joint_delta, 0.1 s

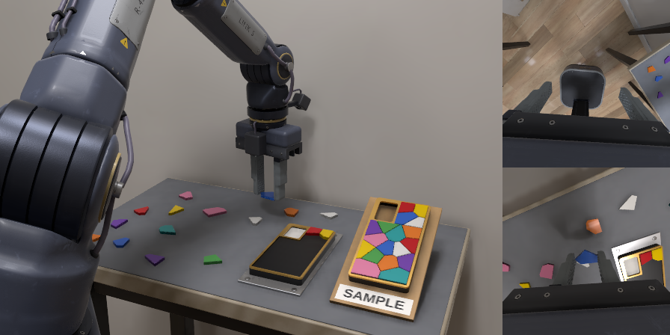R joints 16 43 -47 80 21 51 1, 402 -574 55, 1 -3 -100, -88 -47 1, 36. L joints -39 35 -5 83 -14 75 39, 445 -7 251, 0 0 -100, 0 -100 0, 110. Torso joints 506. Base. Camera -485 -191 437, 88 -35 -33, -37 -93 0

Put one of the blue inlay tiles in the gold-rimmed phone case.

R544433548574430448261494 B500500500
